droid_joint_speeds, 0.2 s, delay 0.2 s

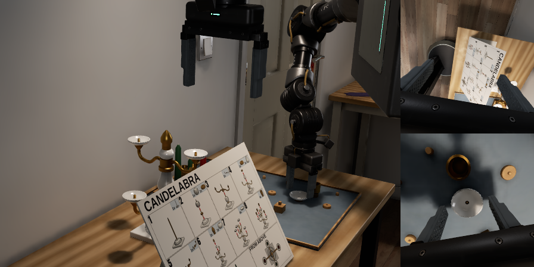R joints 50 67 -123 117 -24 -40 79, 194 -412 842, 0 0 -100, -64 76 0, 71. L joints 138 42 -121 126 -73 30 -130, 419 294 1308, 0 0 -100, 87 -50 0, 110. Torso joints 930. Camera 399 1167 1507, 5 -95 -31, -100 -7 3

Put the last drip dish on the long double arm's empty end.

[-0.04, -0.05, 0.00, -0.08, 0.04, 0.03, -0.02, 0.35, -0.01, 0.00, 0.00, -0.02, 0.00, 0.00, -0.01, 0.00, 0.000]
